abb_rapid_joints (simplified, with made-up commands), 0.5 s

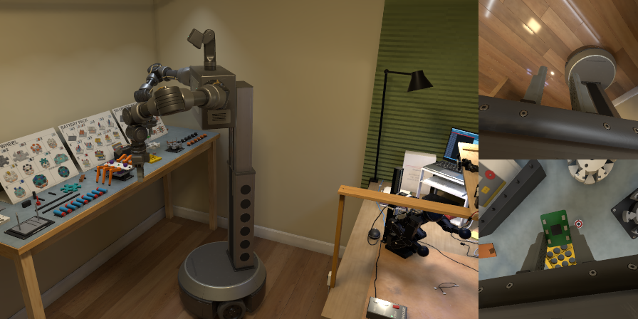R joints 93 59 -122 124 -77 -28 44, 390 -455 137, 11 -28 -96, -94 -35 0, 35. L joints 106 52 -123 116 -67 0 -39, 447 371 200, 0 0 -100, -17 -99 0, 34. Torso joints 886. Base. Camera 445 2007 900, -25 -90 -36, -96 26 0
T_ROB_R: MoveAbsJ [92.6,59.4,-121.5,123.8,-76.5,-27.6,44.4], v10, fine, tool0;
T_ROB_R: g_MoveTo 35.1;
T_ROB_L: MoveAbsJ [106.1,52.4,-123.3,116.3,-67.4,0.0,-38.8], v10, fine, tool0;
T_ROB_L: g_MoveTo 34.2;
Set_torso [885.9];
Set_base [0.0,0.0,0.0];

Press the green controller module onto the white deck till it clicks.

T_ROB_R: MoveAbsJ [94.3,33.6,-123.5,117.2,-72.9,-22.5,47.3], v400, fine, tool0;
T_ROB_R: g_MoveTo 0.3;
T_ROB_L: MoveAbsJ [105.6,52.4,-123.5,116.0,-67.0,-0.4,-39.1], v10, fine, tool0;
Set_torso [890.0];
